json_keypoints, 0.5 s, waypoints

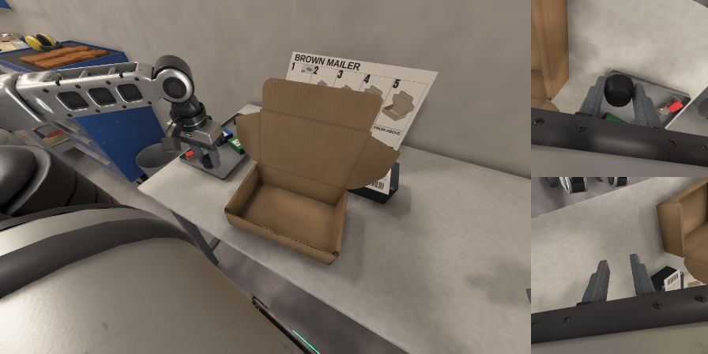R 330 -225 1011, -2 49 -87, -5 87 49, 30. L 298 375 955, 9 2 -100, -22 97 0, 38. Base. Head 36 48. Camera 104 47 1278, 54 39 -74, 59 -81 0
{"right": {"points": [332.2, -284.3, 1115.2, 330.8, -246.7, 998.5, 328.3, -203.3, 1023.3]}, "left": {"points": [287.7, 373.0, 1074.2, 291.7, 403.5, 954.6, 304.8, 346.8, 954.7]}, "base": [0.0, 0.0, 0.000], "head": [0.628, 0.837]}

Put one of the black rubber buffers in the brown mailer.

{"right": {"points": [332.2, -284.6, 1114.9, 330.7, -247.1, 998.2, 328.2, -203.6, 1022.9]}, "left": {"points": [295.1, 202.7, 1078.1, 299.7, 228.4, 958.4, 310.6, 180.7, 958.6]}, "head": [0.631, 0.836]}
